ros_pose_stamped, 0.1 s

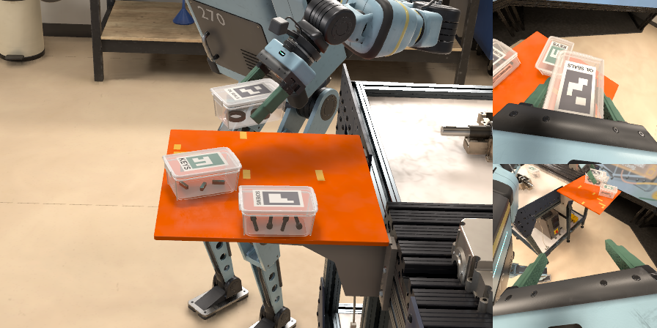R 341 -34 1204, 15 80 -58, 96 1 26, 110. L 545 498 1102, 68 -26 -68, -35 -94 0, 77. Camera 1505 1402 1724, -63 -60 -49, -70 71 4
right_pose: {position: {x: 0.3407, y: -0.0337, z: 1.2044}, orientation: {x: -0.583, y: -0.672, z: -0.395, w: 0.229}}
right_gripper: {position: 0.1100}
left_pose: {position: {x: 0.5455, y: 0.4978, z: 1.1024}, orientation: {x: 0.902, y: -0.165, z: 0.393, w: 0.071}}
left_gripper: {position: 0.0772}

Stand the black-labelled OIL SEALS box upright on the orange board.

right_pose: {position: {x: 0.3407, y: -0.0336, z: 1.2044}, orientation: {x: -0.583, y: -0.672, z: -0.395, w: 0.229}}
left_pose: {position: {x: 0.5439, y: 0.4760, z: 1.0744}, orientation: {x: 0.888, y: -0.227, z: 0.387, w: 0.099}}
left_gripper: {position: 0.0694}
